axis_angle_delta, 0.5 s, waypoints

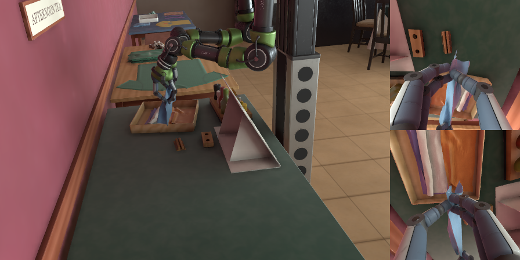R 427 -153 204, -2 0 -100, -99 16 2, 0, tips 0 -14 144, 12 -2 144, -12 -3 145. L 456 35 204, -2 0 -100, 100 -7 -2, 0, tips 0 -1 143, 12 -16 144, -12 -11 147. Base. Camera 450 1506 743, -7 -90 -42, -99 11 -7

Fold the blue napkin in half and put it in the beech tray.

right position: -0.1 0.0 0.0; rotation: -0.54 0.11 -0.84 0.1; thumb: 0.0 1.4 -0.6; index: 0.0 -0.9 -0.5; middle: 0.0 -1.1 -0.5
left position: 0.0 0.1 0.0; thumb: 0.0 -1.4 -0.8; index: 0.0 0.4 -0.1; middle: 0.0 1.7 -0.7
base: -0.2 14.3 -0.1
